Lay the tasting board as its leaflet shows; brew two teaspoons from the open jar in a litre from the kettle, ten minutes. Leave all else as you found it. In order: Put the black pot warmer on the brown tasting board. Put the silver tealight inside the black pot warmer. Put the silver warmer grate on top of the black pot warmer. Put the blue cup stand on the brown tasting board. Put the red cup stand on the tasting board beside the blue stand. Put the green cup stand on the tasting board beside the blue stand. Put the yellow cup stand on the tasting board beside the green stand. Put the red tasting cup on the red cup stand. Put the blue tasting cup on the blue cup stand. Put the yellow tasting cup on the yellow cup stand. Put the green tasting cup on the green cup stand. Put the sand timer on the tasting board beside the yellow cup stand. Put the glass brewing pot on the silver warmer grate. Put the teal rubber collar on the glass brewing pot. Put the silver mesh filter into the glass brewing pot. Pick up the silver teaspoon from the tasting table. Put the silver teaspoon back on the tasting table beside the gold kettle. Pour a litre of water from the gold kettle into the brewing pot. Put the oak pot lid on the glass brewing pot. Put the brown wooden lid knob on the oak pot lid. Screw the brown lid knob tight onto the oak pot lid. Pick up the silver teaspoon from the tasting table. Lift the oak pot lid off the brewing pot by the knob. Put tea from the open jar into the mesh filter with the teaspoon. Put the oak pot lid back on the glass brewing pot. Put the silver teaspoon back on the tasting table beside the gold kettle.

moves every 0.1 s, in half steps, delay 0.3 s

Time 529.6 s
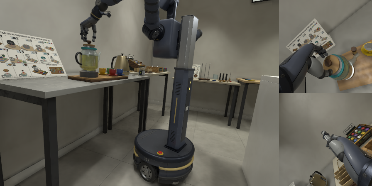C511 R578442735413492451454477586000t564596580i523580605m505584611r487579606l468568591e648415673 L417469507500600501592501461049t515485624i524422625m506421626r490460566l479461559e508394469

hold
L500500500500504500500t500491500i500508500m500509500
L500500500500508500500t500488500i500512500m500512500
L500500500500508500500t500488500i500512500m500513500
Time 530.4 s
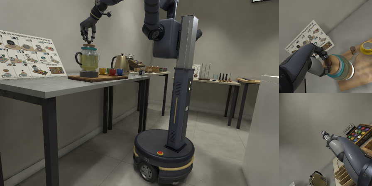C511 R578442735413492451454477586000t564596580i523580605m505584611r487579606l468568591e648415673 L417469508500600501590501456025t516473625i524434625m506434626r490460566l479461559e509396468

L501506497500518500500t501492497i499501498r500500498l500500498
L499508498500526500500t501489498i499503499m500506499e492538479
L500508500500538500500r500500497l500500498e485550476
L500508500500566500500r500499498l501500498e466582469
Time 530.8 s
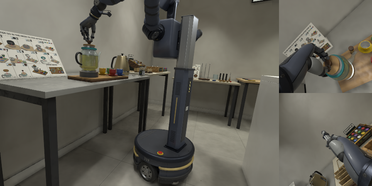C511 R578442735413492451454477586000t564596580i523580605m505584611r487579606l468568591e648415673 L417469508499600501585501447018t516471624i524439625m506438625r490460565l479461559e508403464

L499510498499594498500i499504499e440592476
L497510499499606498500
L497510499500610500500
L498510501498610501500
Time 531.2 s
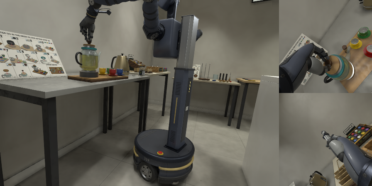C511 R579442735413491451454477586000t564596580i523580605m505584611r487579606l468568591e648415673 L417469507499600501551502414017t516471625i524439626m506438626r490459562l479461556e501418458

L497510499497608499500
L497510499497608499500
L497510499497602499500
L496506500499564498500t498491497
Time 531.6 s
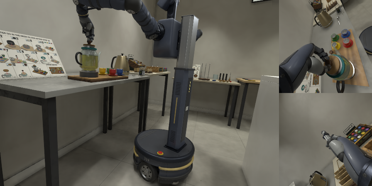C511 R579442735413491451454477586000t564596580i523580605m505584611r487579606l468568591e648415673 L417469508498600501481501402017t516471625i523439626m506438626r490459562l479461556e486428460

L496502500t499493498i500502499m500504499
L499502498499500498500t499498500i500501500m500501500
L500504500498492501500t501502501i500499500m500499500
L500504500500480500500t501503500i500497500m500498499
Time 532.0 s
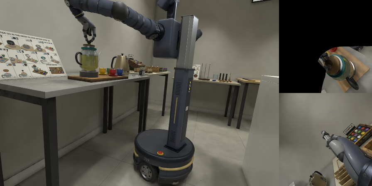C511 R578442735413492451454477586000t564596580i523580605m505584611r487579606l468568591e648415673 L417469508499600502430501429016t516470624i524439625m506438626r490459562l479461556e469436469

L499504498499464498500t501504500i500496500m500496500
L499504498499438498500t500504500i500495500m500495500
L499500498500416500500t499511500i500486500m500488500r500500502l500500502
L502498496502408499500t499512499i500484499m500487499
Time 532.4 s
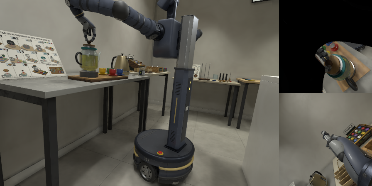C511 R578442735413492451454477586000t564596580i523580605m505584611r487579606l468568591e648415673 L417469508499600502438501422021t516473625i524438625m506437626r490459562l479461556e471435468

L503498498502406499500t499508500i500489500r500500502
L501500502501406502500t500503500i500497500m500496500r500500502l500500502
L499500503501406502500
L500500500502404499500
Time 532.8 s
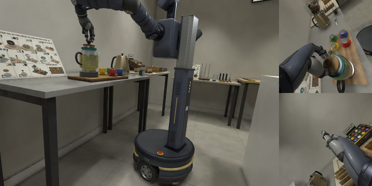C511 R578442735413492451454477586000t564596580i523580605m505584611r487579606l468568591e648415673 L417469507500600501504501400048t515485625i524421625m506422625r490459564l479461558e489426460

L502498499502406499500
L500498500501410502500e553394535
L500498500501414502500
L499498503501444502500
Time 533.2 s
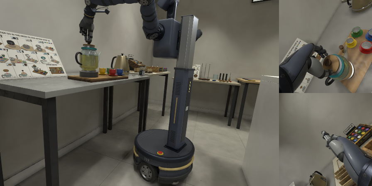C511 R578442735413492451454477586000t564596580i523580605m505584611r487579606l468568591e648415673 L417469507501600501568500427049t515485625i524422625m506422625r490459565l478461559e505413459

L500498504501480502500
L500502500500496500500
L498502497
hold
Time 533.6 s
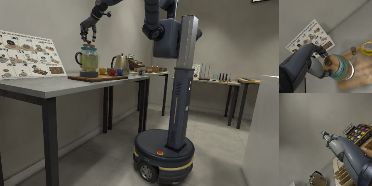C511 R578442736413491451454478586000t564596580i523580605m505584611r487579606l468568591e648415673 L417469508499600501592501461049t515485625i524422625m506422625r490459566l478461559e509394469

Lt500496500i500502500m500503500
L501498502500504500500t500487500i500511500m500511500
L500500500500508500500t499487500i500512500m500512500
L499502498500508500500t499487500i500512500m500513500
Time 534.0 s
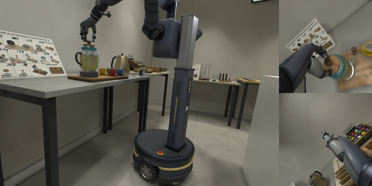C511 R578442735413492451454477586000t564596580i523580605m505584611r487579606l468568591e648415673 L417469508499600501592501462049t515485625i524422625m506422625r490459566l478461559e508394469

L501502497500510500500t500488500i500512500m500512500
L500500500500510500500t500496499i500501500m500502499
L500500500500510500500t501490496i499502498m500504497r500500498l501500498
L502504499500512500500t501493497i499499499m500502497r500500497
